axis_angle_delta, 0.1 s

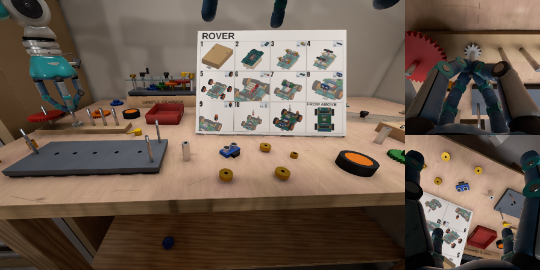R 354 18 247, 0 0 -100, 0 100 0, 126, tips 0 -73 123, 72 0 123, 0 72 123, -72 0 123. L 411 514 76, 0 0 -100, 92 -39 0, 2, tips 0 6 122, 8 0 123, 0 -9 123, -7 0 123. Base. Head 19 29. Camera 163 30 203, 83 29 -48, 33 -94 0

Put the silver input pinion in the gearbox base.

left position: 0.2 -0.1 0.4; gripper: 0.0; thumb: 0.0 -1.6 -1.1; index: -2.3 0.0 -1.6; middle: 0.0 2.4 -1.7; ring: 2.2 0.0 -1.6
